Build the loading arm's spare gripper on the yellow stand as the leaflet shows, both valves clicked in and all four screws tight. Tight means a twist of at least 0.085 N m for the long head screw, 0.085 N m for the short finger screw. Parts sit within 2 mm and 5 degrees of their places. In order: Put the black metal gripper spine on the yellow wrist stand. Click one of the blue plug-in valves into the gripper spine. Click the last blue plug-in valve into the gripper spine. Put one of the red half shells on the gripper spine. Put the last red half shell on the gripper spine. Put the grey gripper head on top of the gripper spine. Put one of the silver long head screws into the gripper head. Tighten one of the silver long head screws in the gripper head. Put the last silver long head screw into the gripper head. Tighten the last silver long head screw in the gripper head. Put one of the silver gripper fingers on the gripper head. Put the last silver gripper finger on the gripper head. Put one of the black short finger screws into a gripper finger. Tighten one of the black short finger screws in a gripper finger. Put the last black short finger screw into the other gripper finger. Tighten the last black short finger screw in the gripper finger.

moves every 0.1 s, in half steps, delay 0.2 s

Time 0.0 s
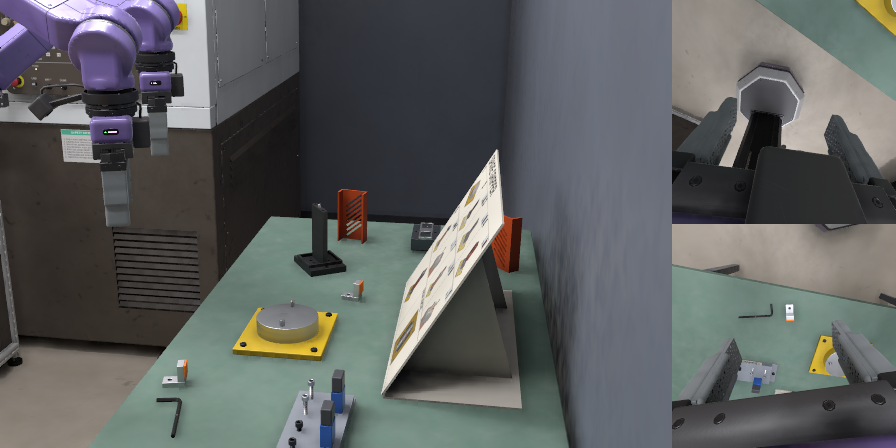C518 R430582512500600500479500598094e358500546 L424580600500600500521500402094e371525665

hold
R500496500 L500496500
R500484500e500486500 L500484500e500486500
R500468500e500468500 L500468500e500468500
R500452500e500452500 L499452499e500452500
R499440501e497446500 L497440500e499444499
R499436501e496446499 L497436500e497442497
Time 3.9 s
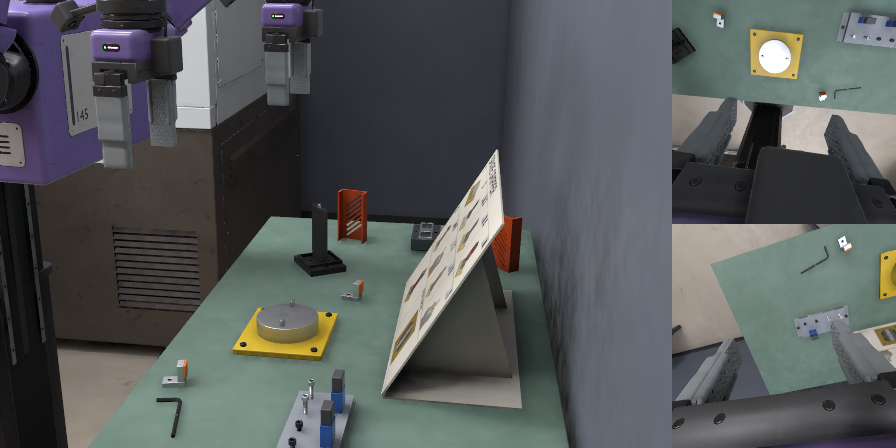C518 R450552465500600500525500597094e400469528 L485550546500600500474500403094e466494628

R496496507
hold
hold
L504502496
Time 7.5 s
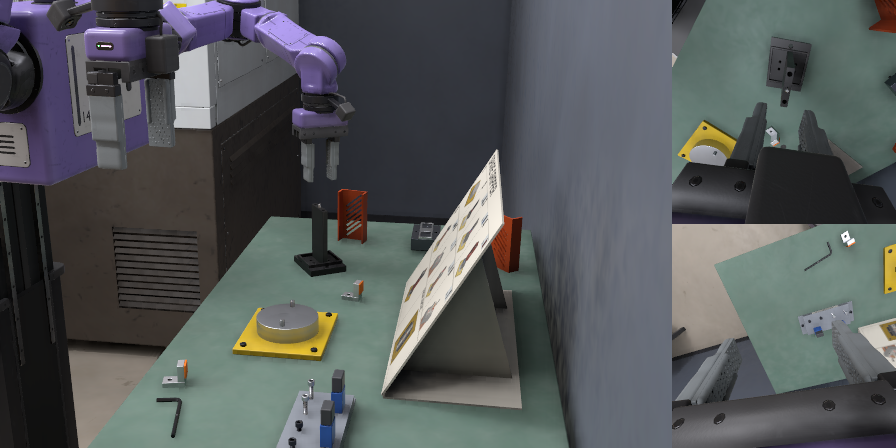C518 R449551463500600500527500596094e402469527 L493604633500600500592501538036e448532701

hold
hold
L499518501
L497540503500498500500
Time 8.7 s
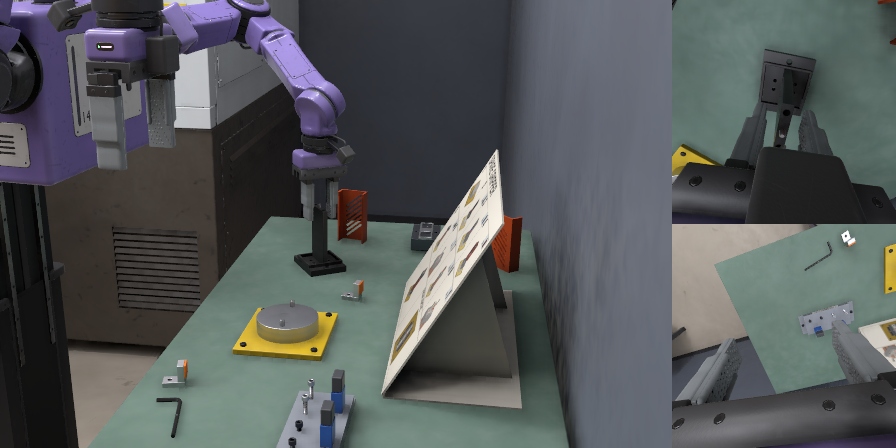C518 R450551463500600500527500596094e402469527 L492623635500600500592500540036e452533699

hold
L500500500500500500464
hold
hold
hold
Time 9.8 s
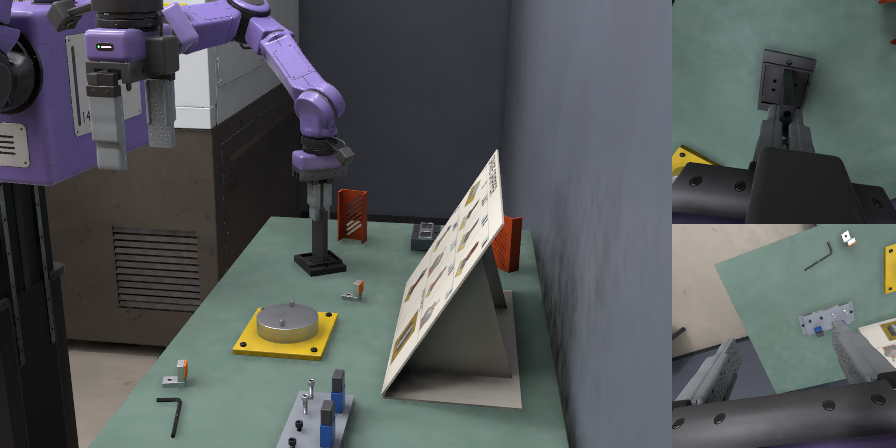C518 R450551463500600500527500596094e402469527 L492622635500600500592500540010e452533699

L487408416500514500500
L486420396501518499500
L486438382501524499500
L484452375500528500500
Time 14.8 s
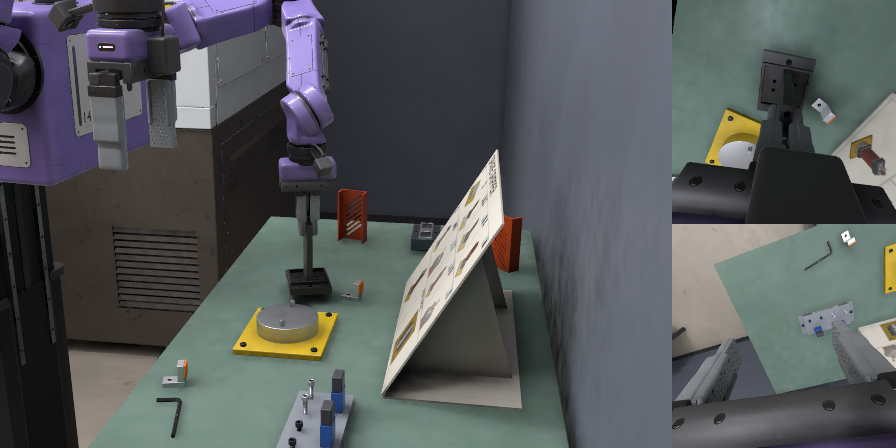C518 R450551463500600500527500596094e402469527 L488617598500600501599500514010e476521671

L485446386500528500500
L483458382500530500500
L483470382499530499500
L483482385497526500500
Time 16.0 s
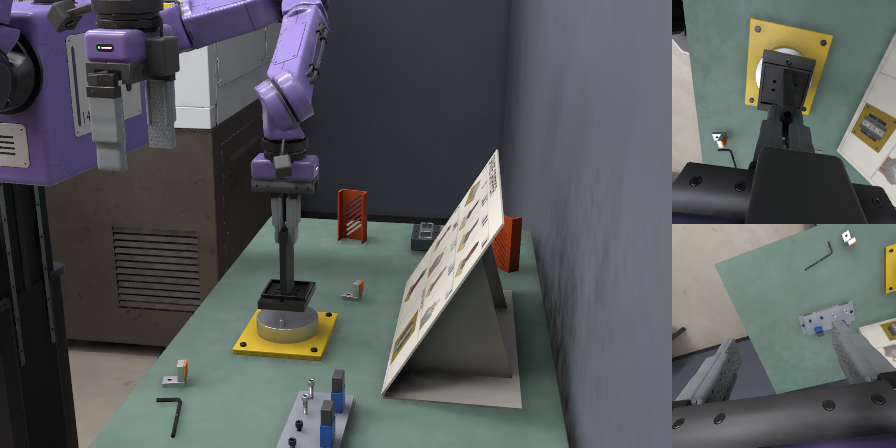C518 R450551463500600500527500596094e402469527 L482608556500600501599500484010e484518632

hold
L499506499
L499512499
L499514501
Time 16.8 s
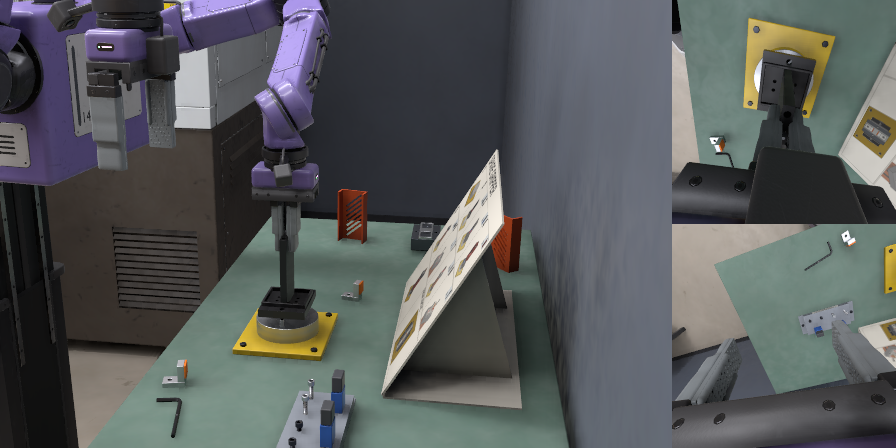C518 R450551463500600500527500596094e402469527 L481611556500600500599500484010e484520632

L500512500
L500512500
L500510500
L500506500
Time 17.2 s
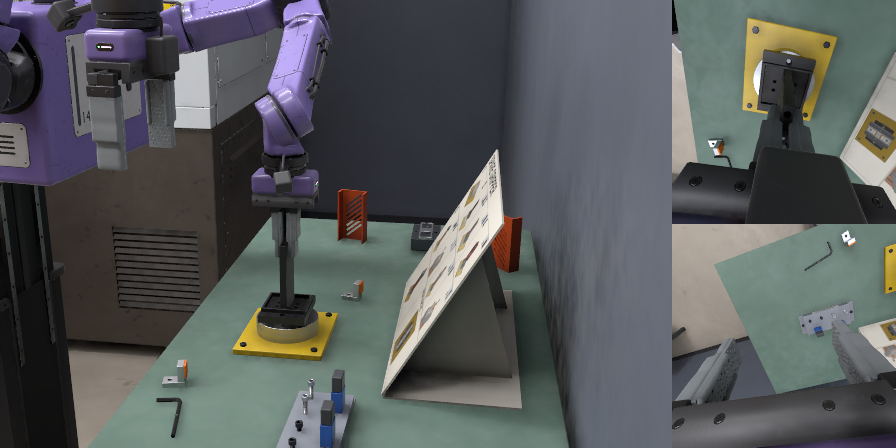C518 R450551463500600500527500596094e402469527 L481613556500600501599500484010e484521631

hold
hold
hold
L500504500501500501518
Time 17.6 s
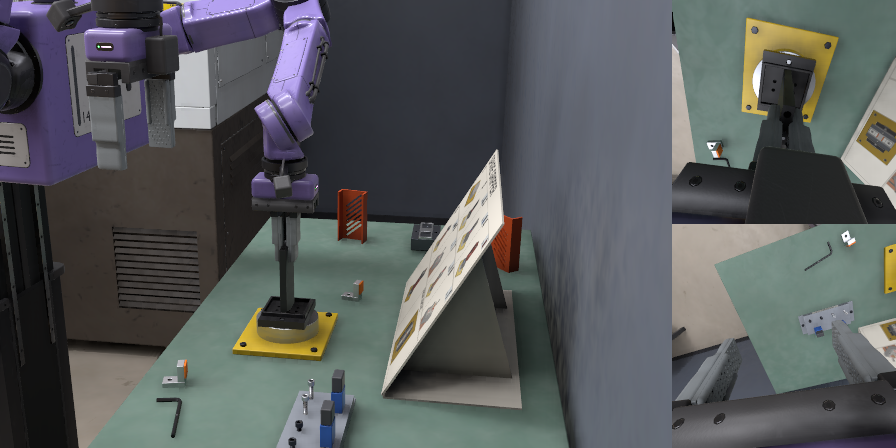C518 R449551463500600500527500596094e402469527 L481615556500600500599500484010e484522631

hold
hold
hold
hold
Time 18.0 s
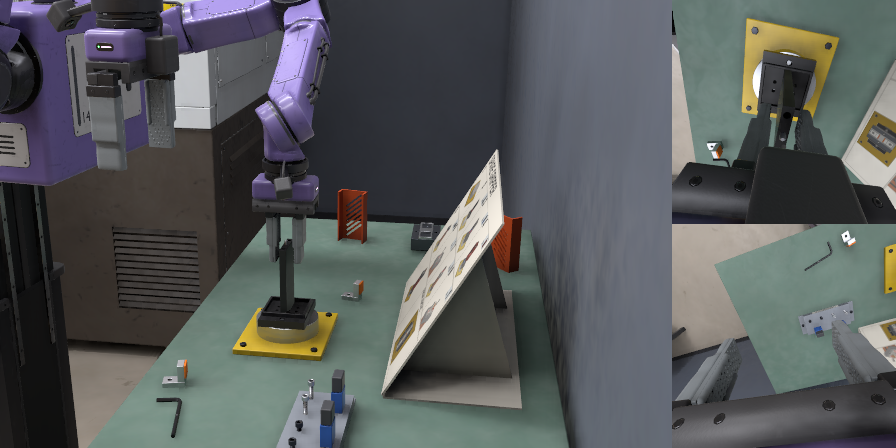C518 R449551463500600500527500596094e402469527 L481615556500600501599500484028e485522631

hold
L500470500
L500442503
L506408514
L511394532
L523394558
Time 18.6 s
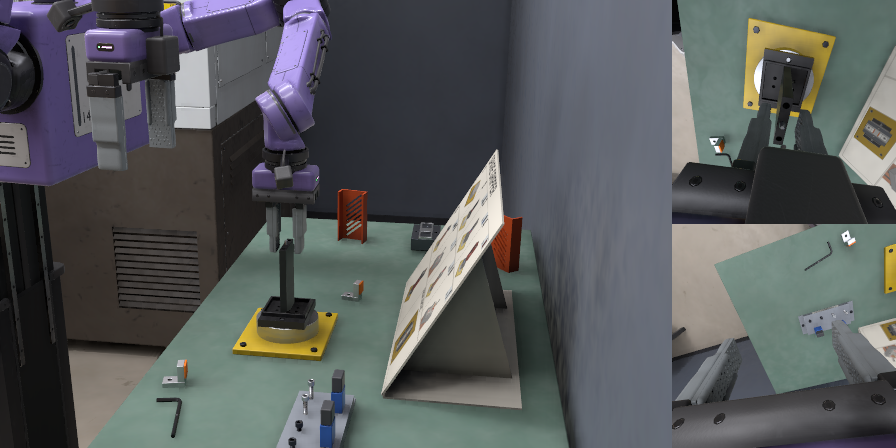C518 R450551463500600500527500596094e402469527 L482609556500600501599500484028e484520632

L534406582
L542422600
L546434610
L548444617500500500500
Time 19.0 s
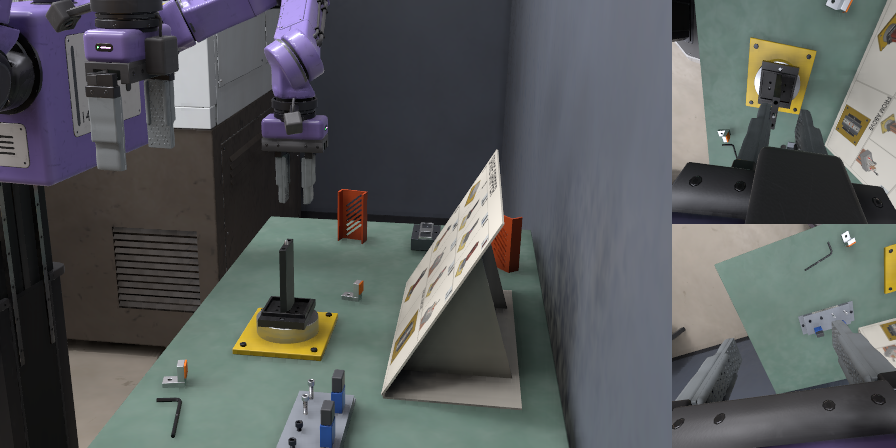C518 R449551463500600500527500596094e402469527 L486591566500600501599500484028e481511643

L550448618
L550454621
L550456621501500501500
L551460622
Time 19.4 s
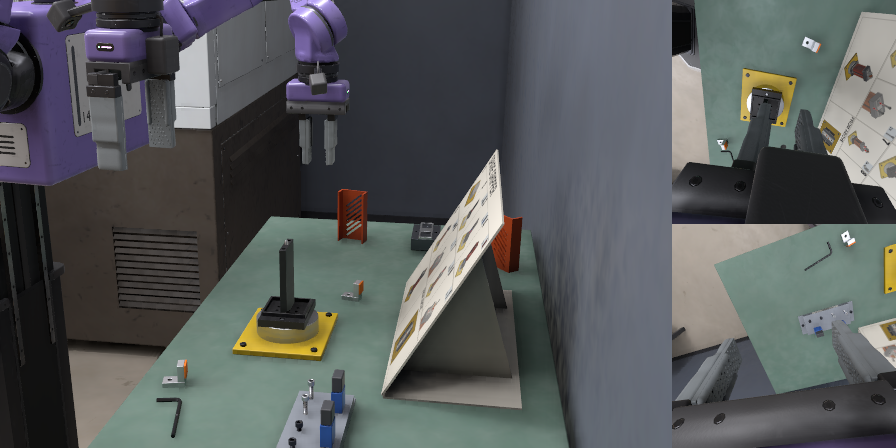C518 R449551463500600500527500596094e402469527 L495581586501600500599499484028e474507663

L551462622501500501500
L551464622
L550466621
L547470612
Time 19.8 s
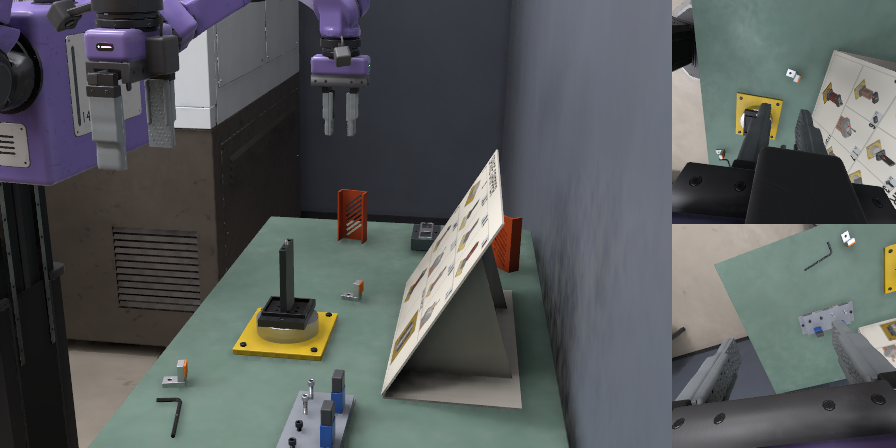C518 R449551463500600500527500596094e402469527 L504574607500600499599500484028e465508679

L542476600
L535482580
L526488561
L516494536
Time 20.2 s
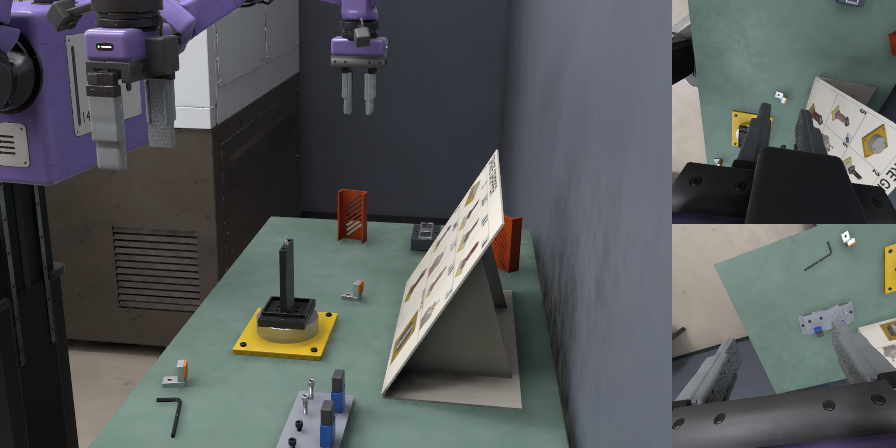C518 R449551463500600500527500596094e402469527 L511569626500600499599500484028e457512689

L506496517
hold
hold
hold
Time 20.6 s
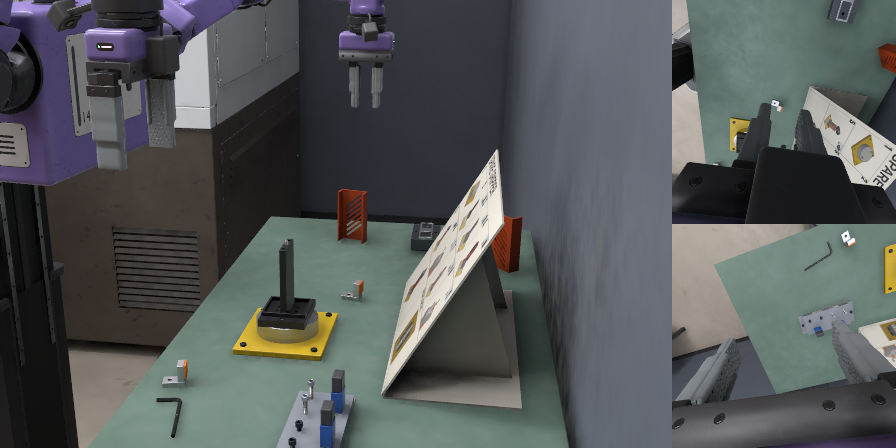C518 R449551463500600500527500596094e402469527 L514568632500600500599500484028e455513692

R503500500
R517506505501500496500
R543516509504502490500
R577530519506506481500
R613544530510510474500e536510476
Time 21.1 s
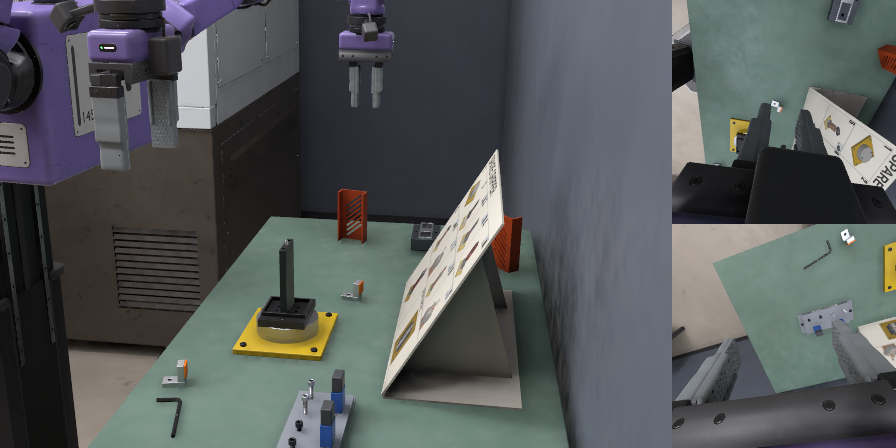C518 R451552463501600500527499596094e402469526 L514568632500600500599500484028e455513692

R647554544514514464500e547516469
R674564561521522457500e555522461
R693568576527530452500e558530450 L501502501
R705570589536542449500e565538443
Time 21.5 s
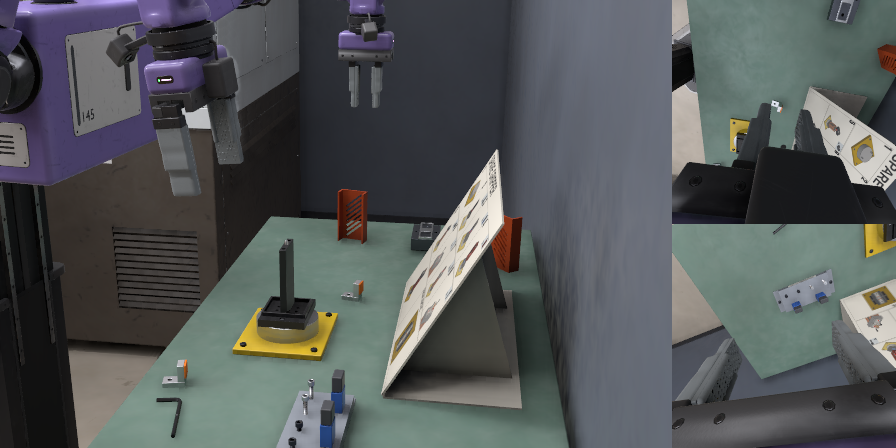C518 R471559469517598506532488594094e408471522 L514567632500600500599500484028e455513692

R708570595544556448500e571546437
R703570592554570452500e572556433
R687572583562586459500
R662578566571600470500
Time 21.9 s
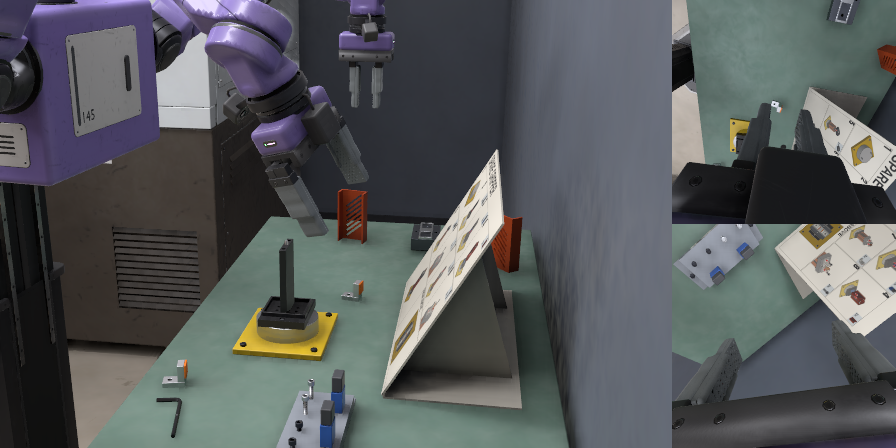C518 R507572484547586518548458577094e420477513 L514568632500600500599500484028e455513692

R628588546576614485500e561586421
R586602521578622500500e551592417
R541610497575624519500e537592415
R499612472568618532500e521588414
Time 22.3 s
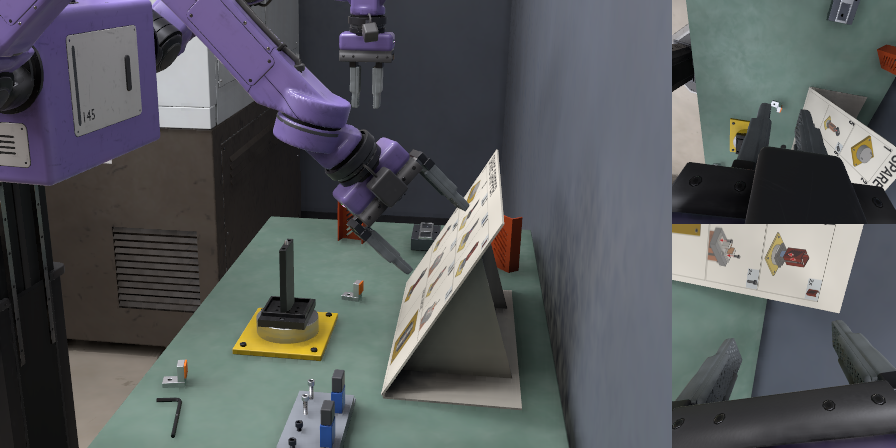C518 R534586495570570513568429516094e432490502 L514568632500600500599500484028e455513692

R468600449560612538500e509578425
R443588435549604542500e495566431
R426574433539596543500e485560430
R415562436533588544500e480556433
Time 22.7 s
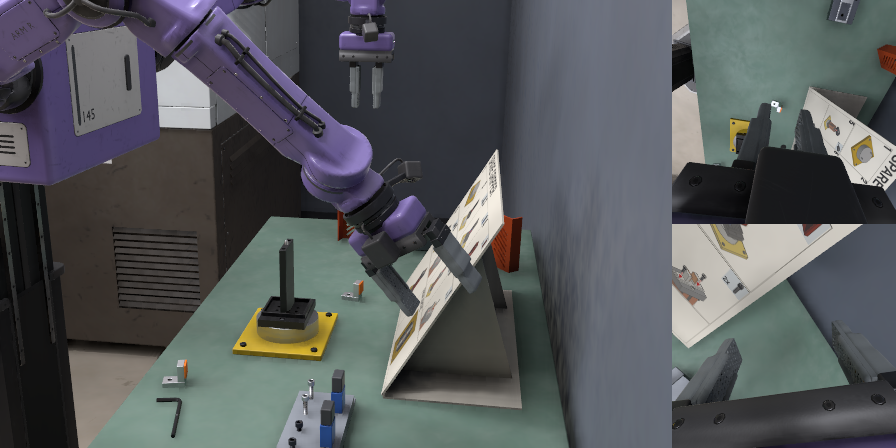C518 R534605490559581496563450440094e437506487 L514568632500600500599500484028e455513692

R411552441532582542500e476552437
R410542448527576541500e476550446
R413532456526570540500e474544452
R419524467522560536500e474536460
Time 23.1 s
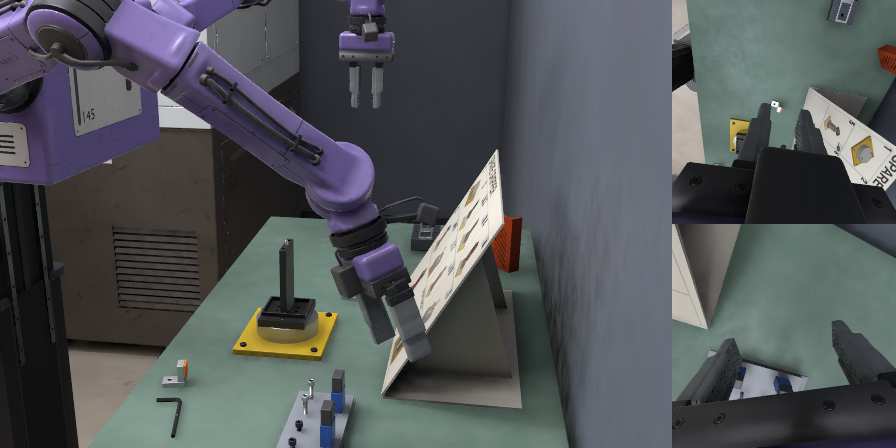C518 R520616479532594490530480407094e434516475 L514568632500600500599500484028e455513692

R429516474518552530500e477532466
R440512480517542526500e479526473
R453506487514532521500e485524478
R467504492508522515500e491518486
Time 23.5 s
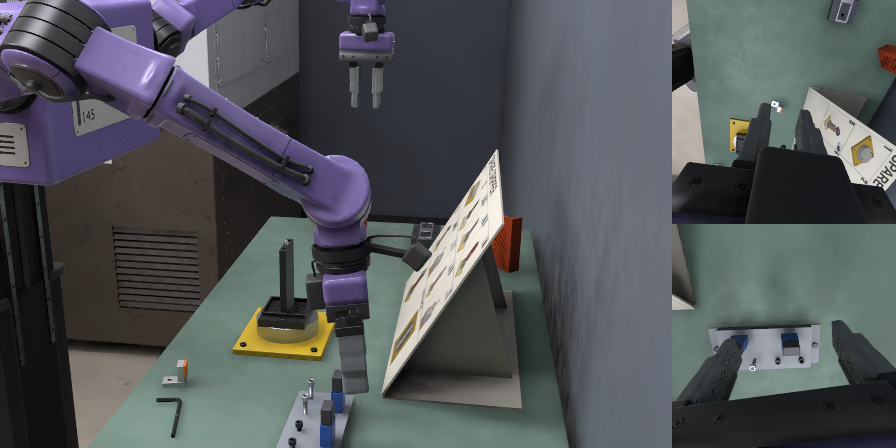C518 R506620473509599495497496400094e429523468 L514568632500600500599500484028e455513692

R483502495503512508500e495510493
Re499502499
hold
hold
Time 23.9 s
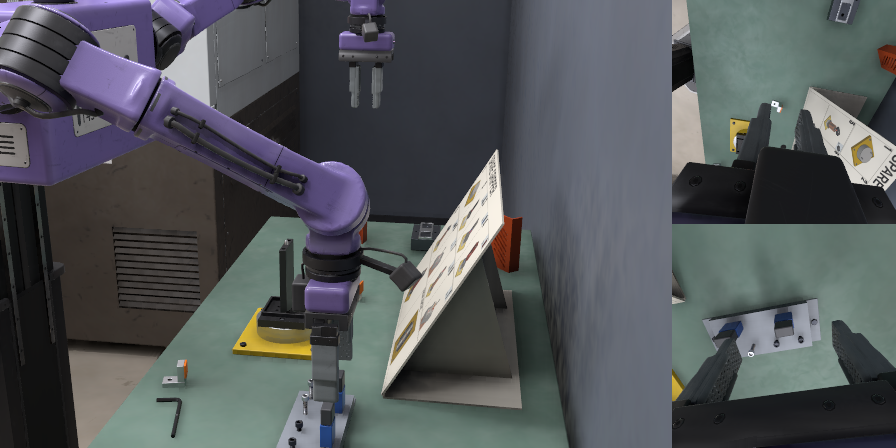C518 R501621472500600500484500401094e427526465 L514568632500600500599500484028e455513692

hold
R499516501500498500460
R499534501501498501460
R499550501501498501465
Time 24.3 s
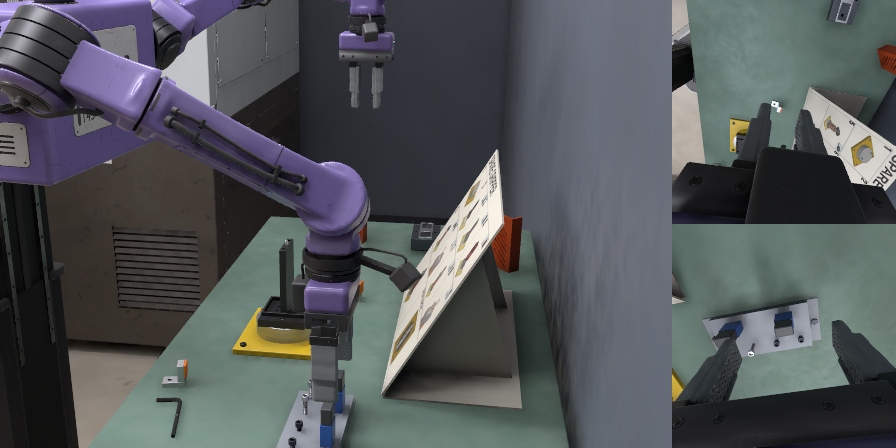C518 R501621472500600500484500401089e427526465 L514568632500600500599500484028e455513692

R500554500
R500548500
R500538500
R500520500
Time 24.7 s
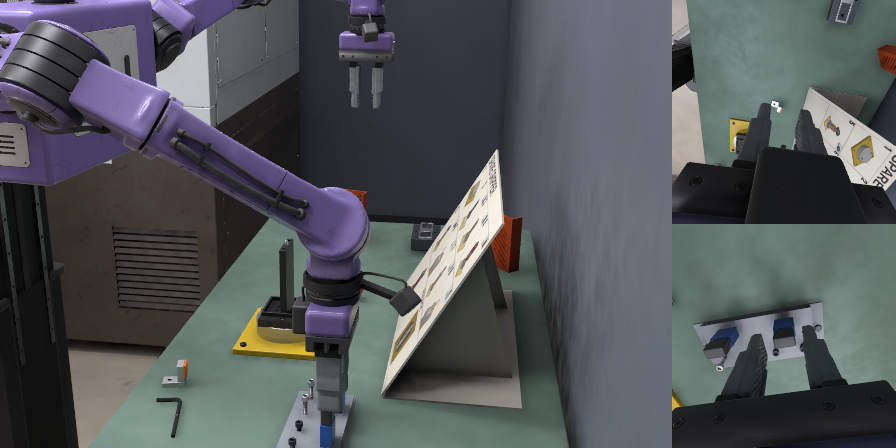C518 R500629472499600501485500401038e429530465 L514568632500600500599500484028e455513692

R499510501
hold
hold
hold
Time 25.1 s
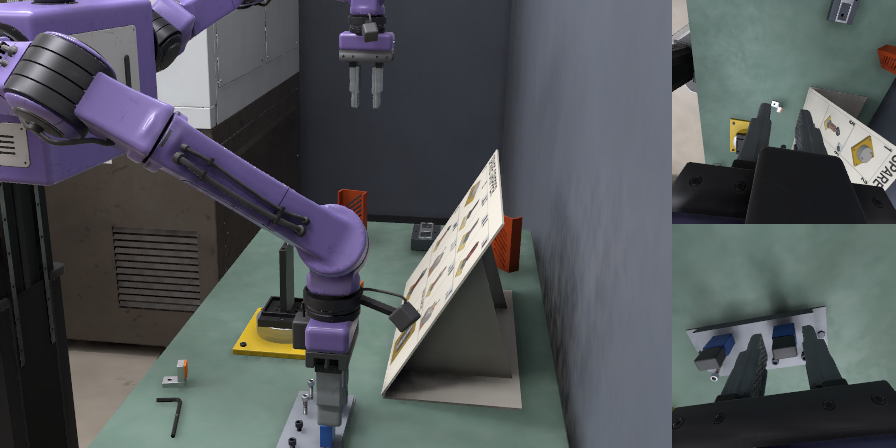C518 R500633472500600500485500401038e430533466 L514568632500600500599500484028e455513692

R500500500500500500462
hold
hold
hold
hold
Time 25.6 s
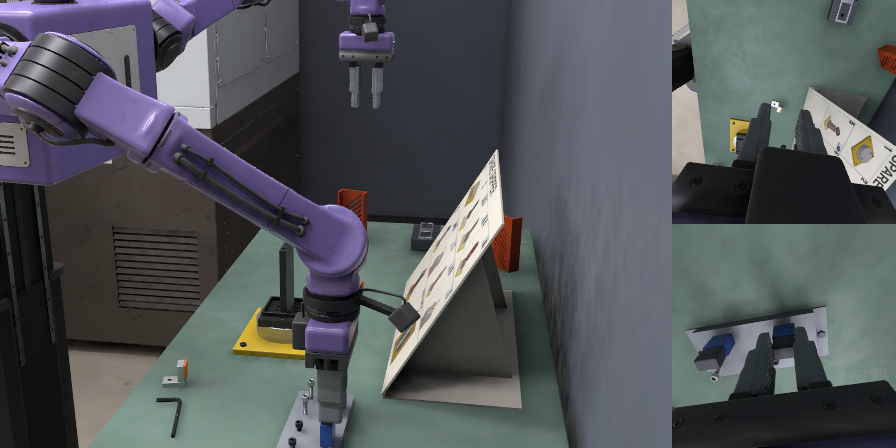C518 R500633472500600500485500401023e430533466 L514568632500600500599500484028e455513692

hold
R500474500
R500450506
R501424525
R497414551
R497418581
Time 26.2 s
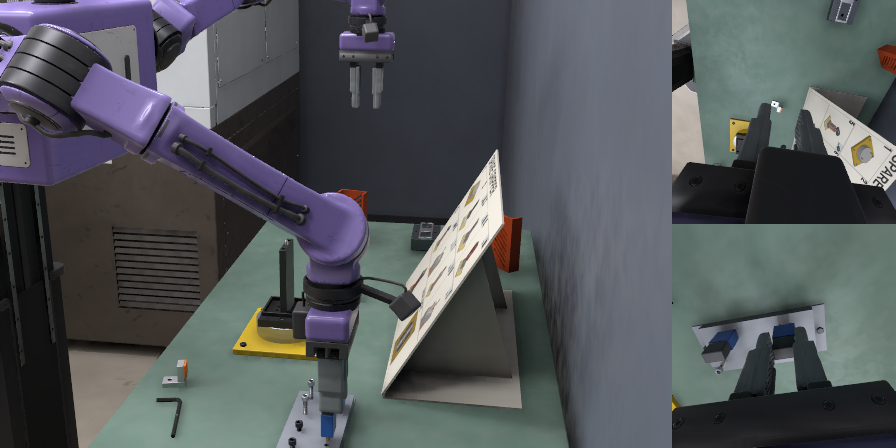C518 R501628472500600500485500401023e429531465 L514568632500600500599500484028e455513692

R495430601
R494446614
R494456619
R493464621
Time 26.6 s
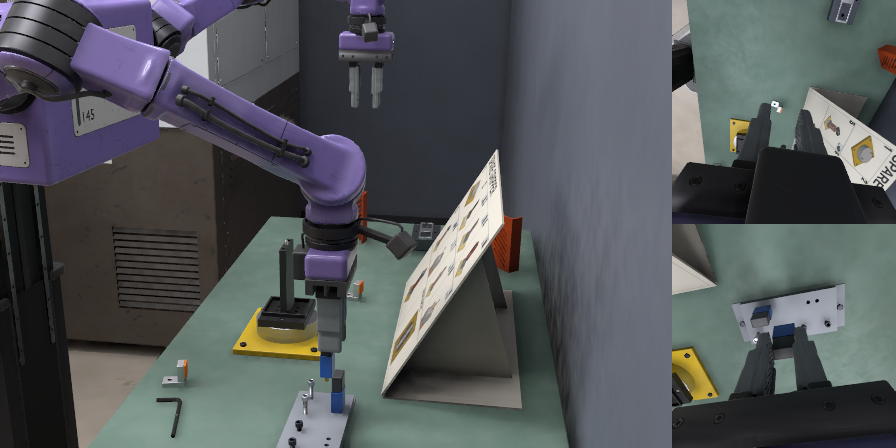C518 R500615486500600500485500401023e428522466 L514568632500600501599500484028e455513692

R493468624
R493474624500502500500
R492480625
R489486625e535484556
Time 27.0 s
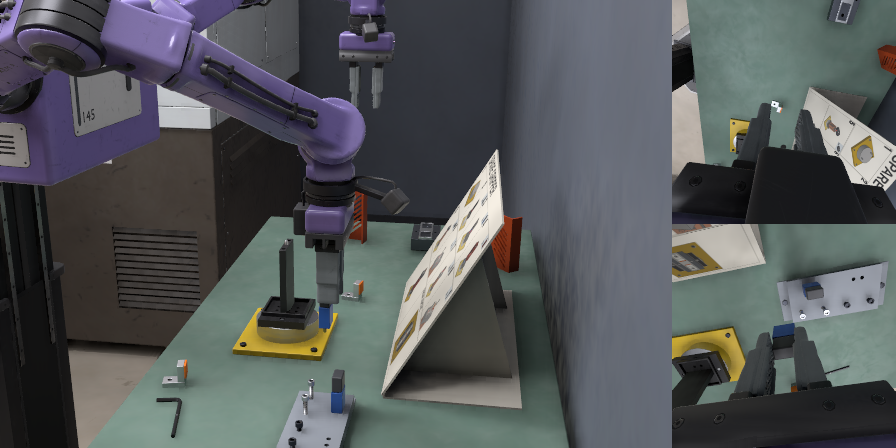C518 R499608507500600500485500401023e432516472 L514568632500600501599500484028e455513692

R488490627e534486561
R485496627
R483504625
R477520617
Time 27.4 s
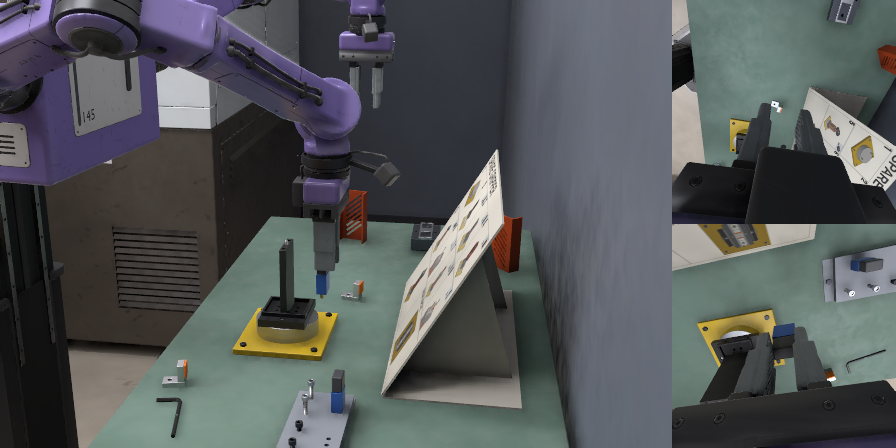C518 R497606530500600500484500401023e438514482 L514568632500600501599500484028e455513692

R473538608
R467556578
R467564548
R470562521
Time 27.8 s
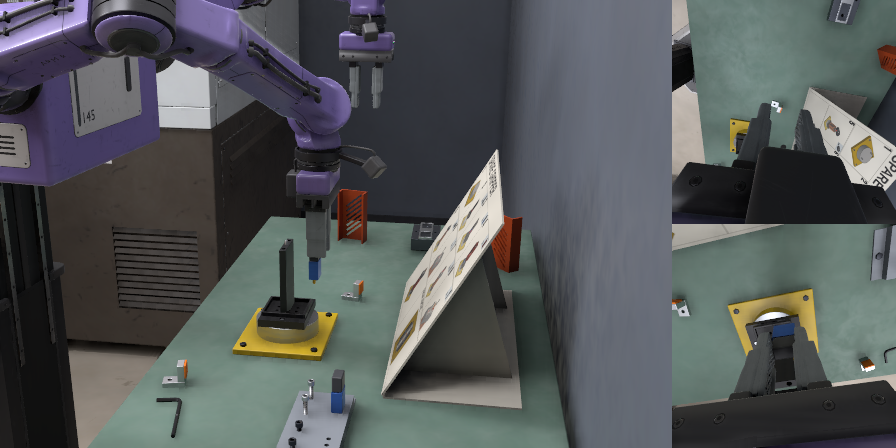C518 R494610550500600499484499401023e444515493 L514568632500600500599500484028e455513692

R476550508
R485530502
hold
hold
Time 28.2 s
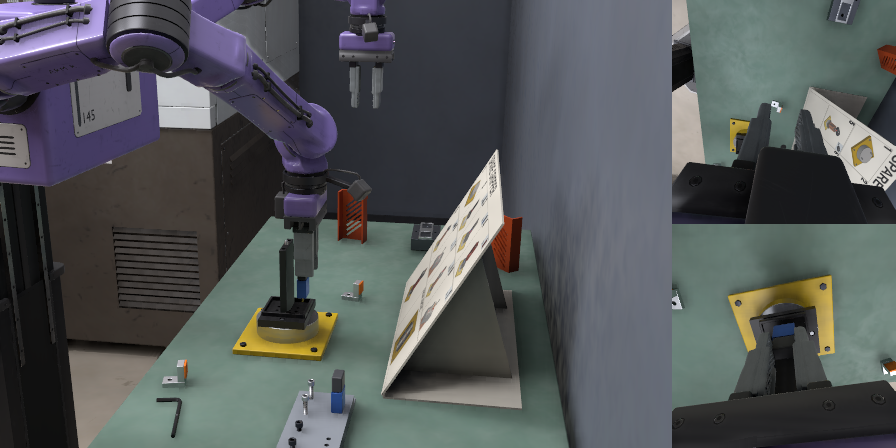C518 R489620554500600500484500401023e447520497 L514568632500600500599500484028e455513692

R500500500
hold
R500500500
R494504503
R489508506500498500500
R489510506
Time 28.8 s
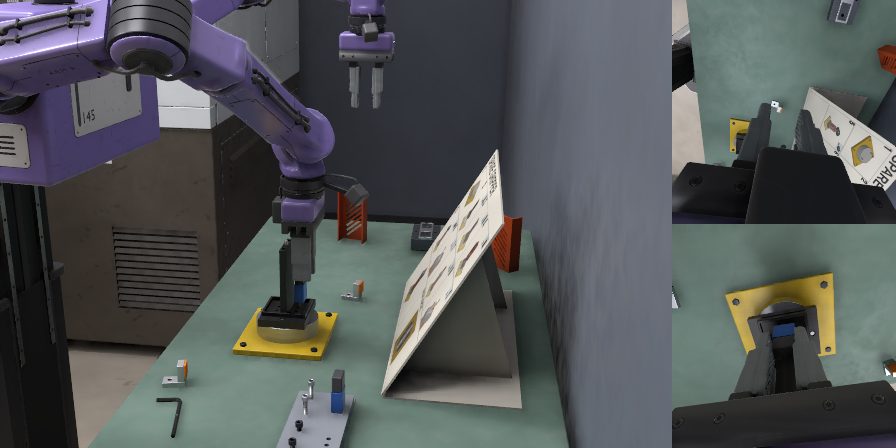C518 R488621554500600500484500401023e447521497 L514568632500600500599500484028e455513692

R493508505
R497506500
hold
hold
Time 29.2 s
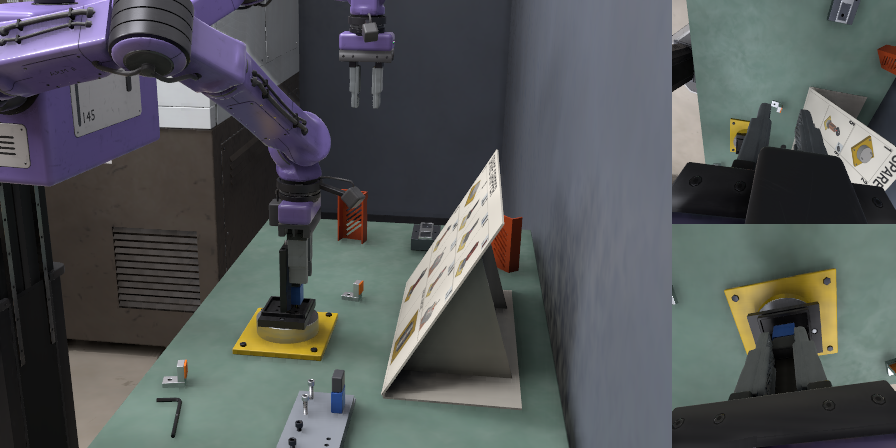C518 R487623555500600500485500401023e447521497 L514568632500600500599500484028e455513692

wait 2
R499500501
R499504501
R499506501
R500510500
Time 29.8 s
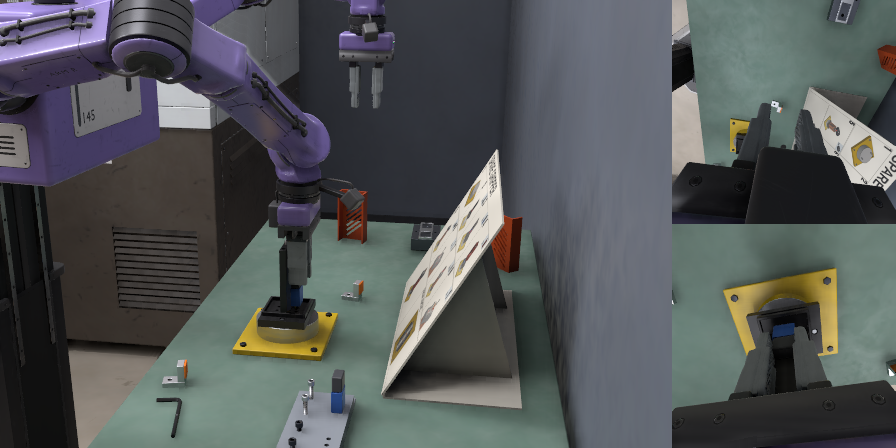C518 R487623555500600500485500401023e447522497 L514568632500600500599500484028e455513692

R500510500
R499512499
R499514499
R500518500
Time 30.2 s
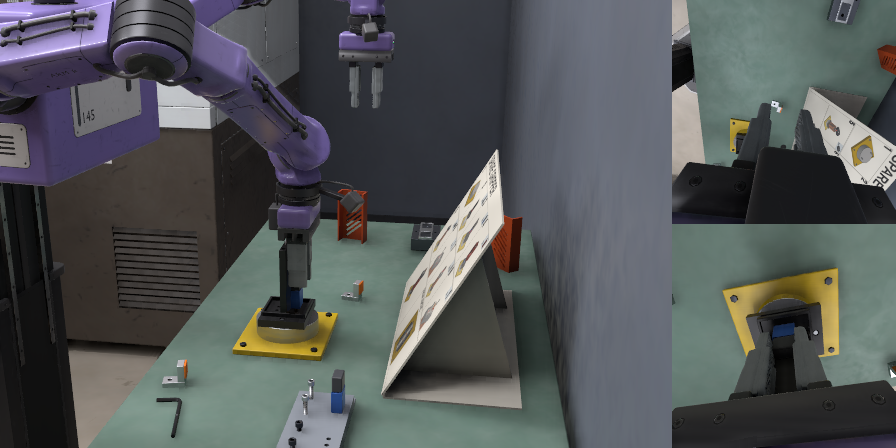C518 R486624555500600500485500401023e448522497 L514568632500600500599500484028e455513692

R500520500
R500522500
hold
hold
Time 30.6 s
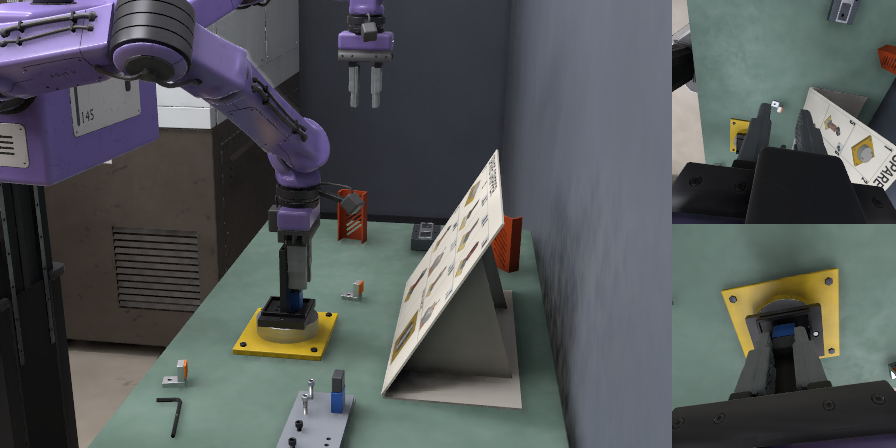C518 R486625555500600500485500401023e448523498 L514568632500600500599500484028e455513692

hold
R500506500
R500500500 L503500500
R500496500
R500492500
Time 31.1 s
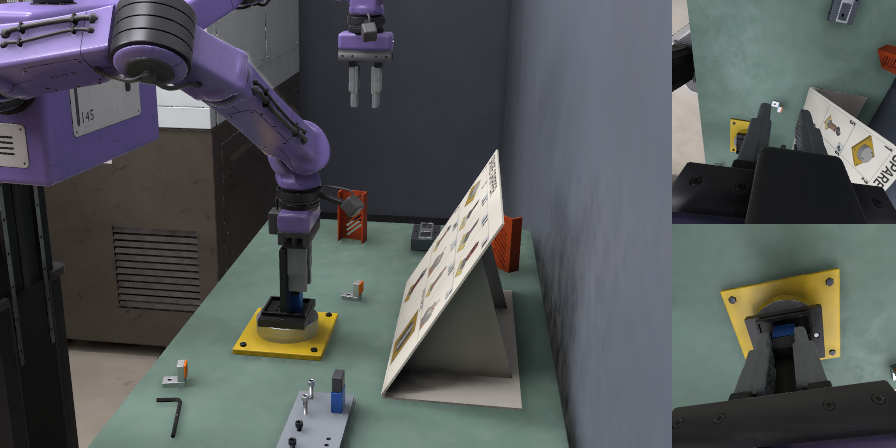C518 R487626555500600500485500401023e448524498 L514568632500600500599500484028e455513692

hold
hold
hold
hold
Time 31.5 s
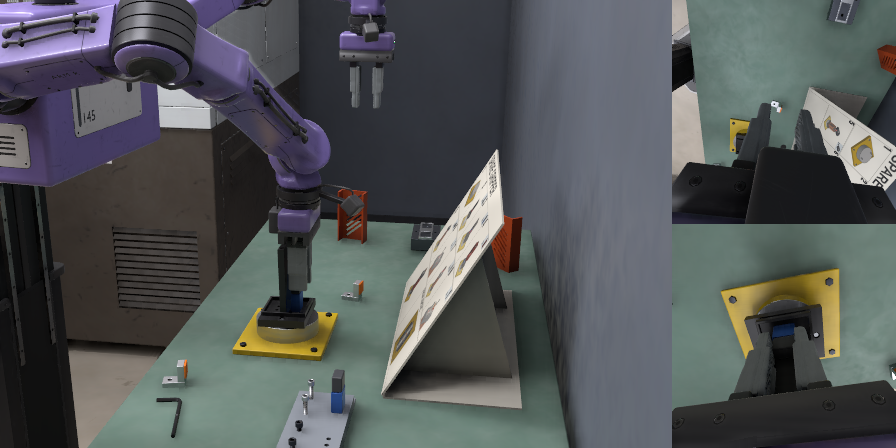C518 R487625555500600500485500401023e448523497 L514568632500600500599500484028e455513692

hold
R500500500
R500502500500500500511
R500504500
hold
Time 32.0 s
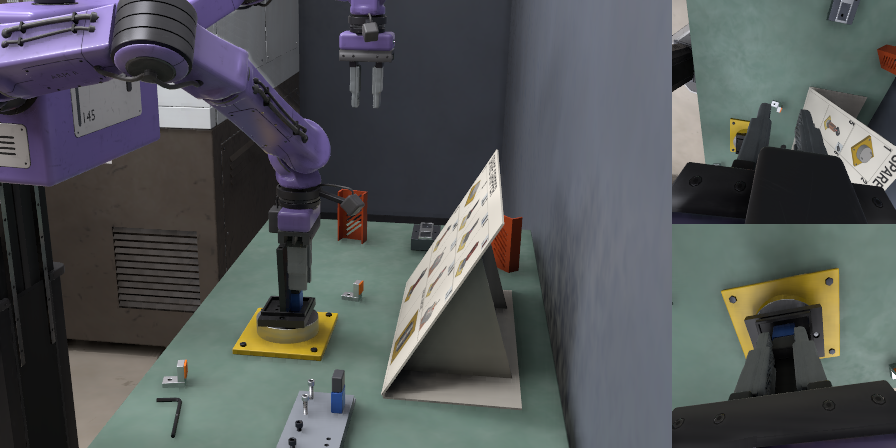C518 R487625555500600500485500401023e448523497 L514568632500600500599500484028e455513692

hold
hold
hold
R510478498
R522456493
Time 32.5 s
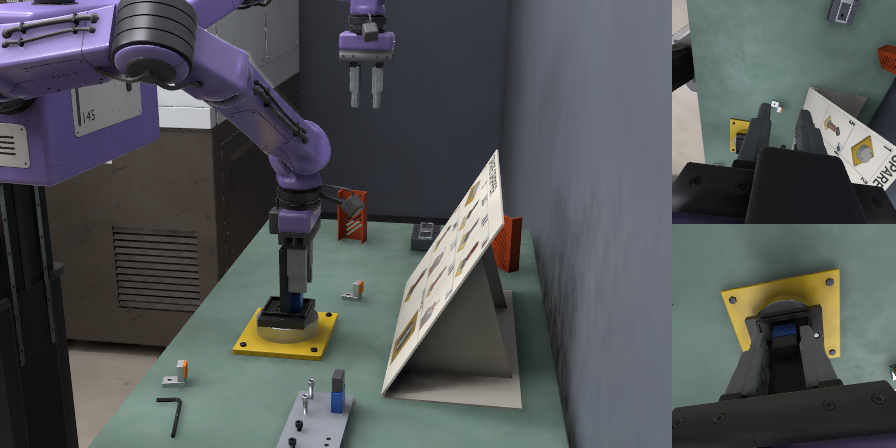C518 R487626555500600500485500401034e448524498 L514568632500600500599500484028e455513692

R537434474
R543430450
R541440422e475466459
R538454399
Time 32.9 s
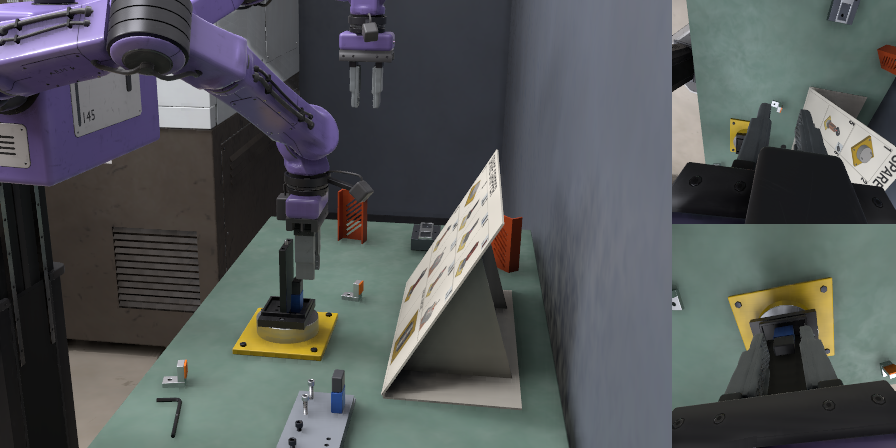C518 R491618553500600500485500401034e447521496 L514568632500600500599500484028e455513692

R531472385
R525482380500500500504
R524492378
R521498379
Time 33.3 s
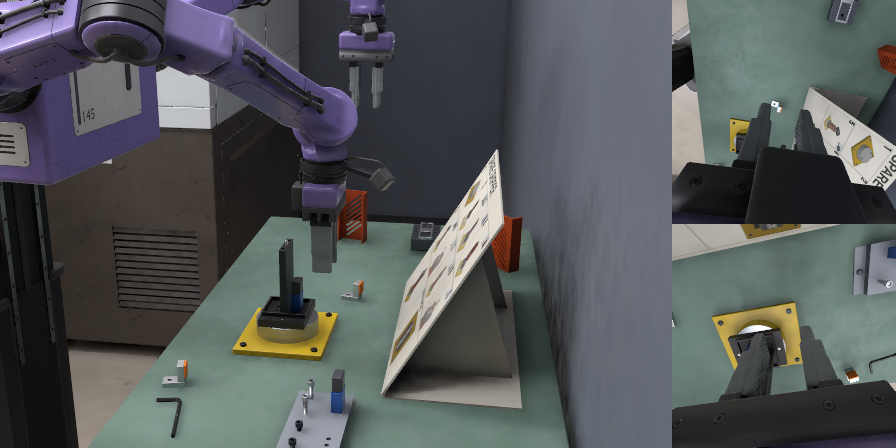C518 R497610536500600500485500401035e442516488 L514568632500600500599500484028e455512692

R520506377
R517512377
R517522380
R513534388
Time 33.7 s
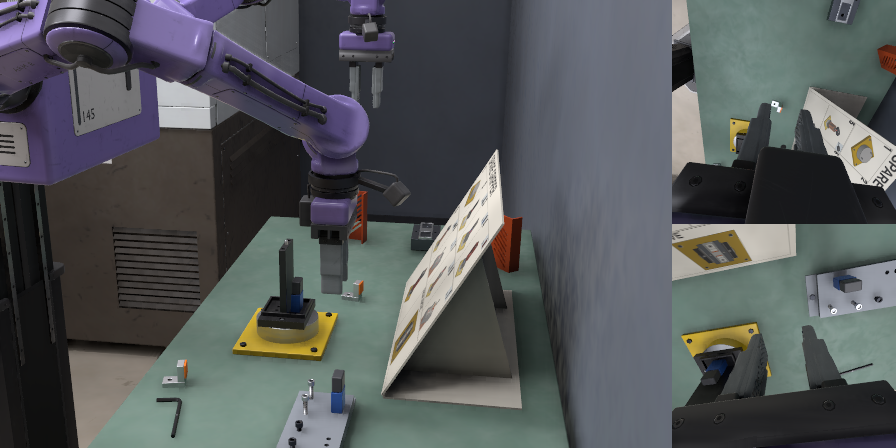C518 R501610514500600501485501401038e437517478 L514568632500600500599500484028e455513692

R511546407
R508554432
R507554460
R502548480
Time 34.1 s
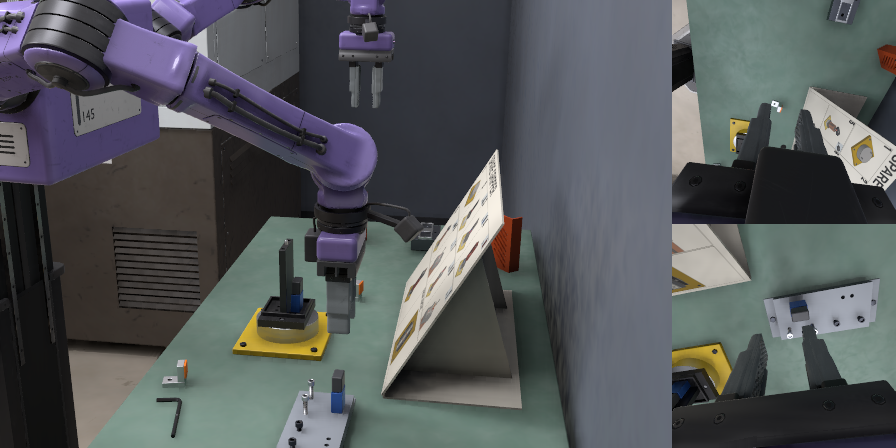C518 R503616496500600501485501401038e433521472 L514568632500600500599500484028e455513692

R500530494
hold
hold
R500500500
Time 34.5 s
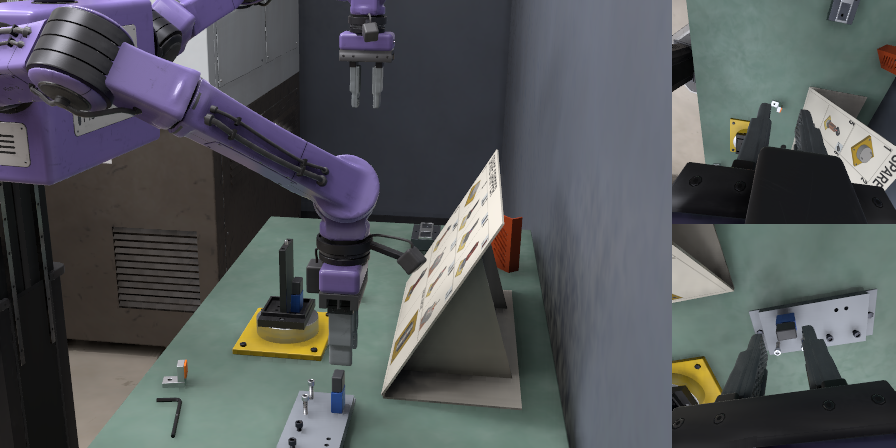C518 R504624492500600500485500401038e434527471 L514568632500600500599500484028e455513692

hold
R500502500
R501512499
R500524497
R500534497
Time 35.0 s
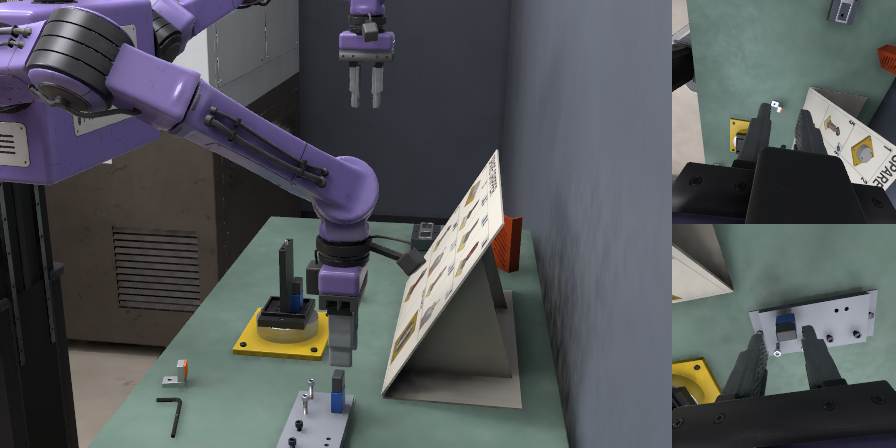C518 R504624492500600500485500401038e434527471 L514568632500600500599500484028e455513692

R501540499
R500536500
R500528500
R500516500
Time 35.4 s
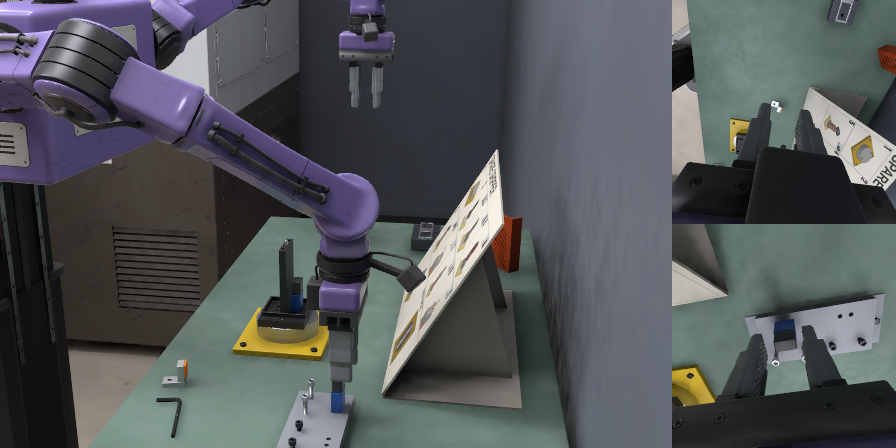C518 R504630492500600500485500401038e435530472 L514568632500600500599500484028e455513692

hold
hold
hold
R500500500500500500462
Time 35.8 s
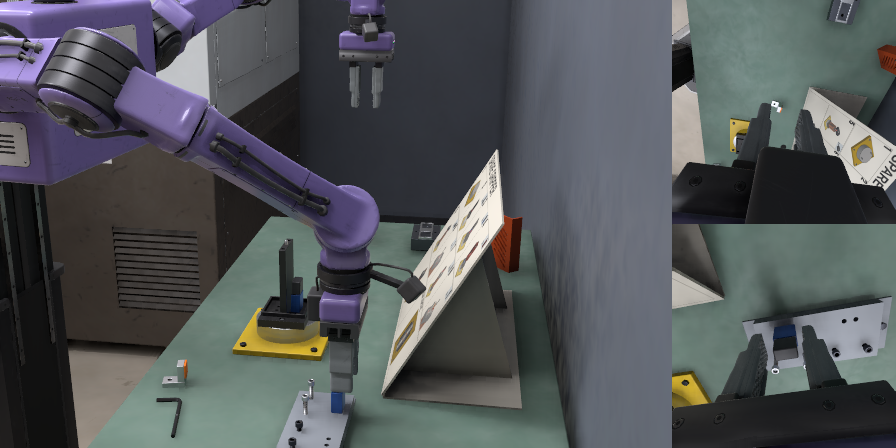C518 R504633492500600500485500401038e436532473 L514568632500600500599500484028e455513692

hold
hold
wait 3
R497474500
R492448503500496500500
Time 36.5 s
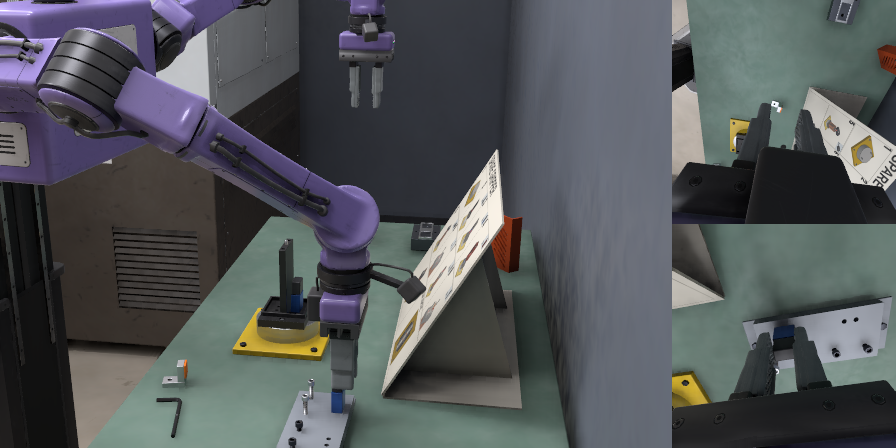C518 R504633492500600500485500401023e436533473 L514568632500600500599500484028e455513692

R468424514500480500500
R443420527500460500500e458430472
R427430536500440500500e453430474
R427444542500428500500e458446478
